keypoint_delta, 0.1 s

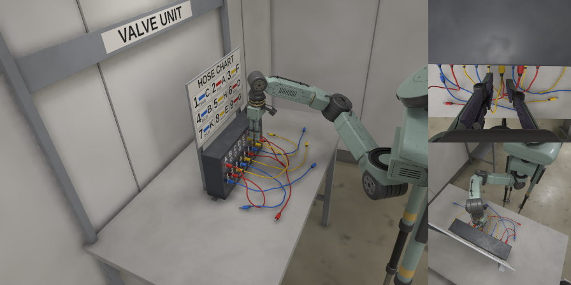R 101 737 1174, -6 100 3, 48 0 88, 26. Base. Camera 934, -6 54 84, 99 11 0

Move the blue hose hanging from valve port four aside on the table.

R509490455502500493503500503 B500500500
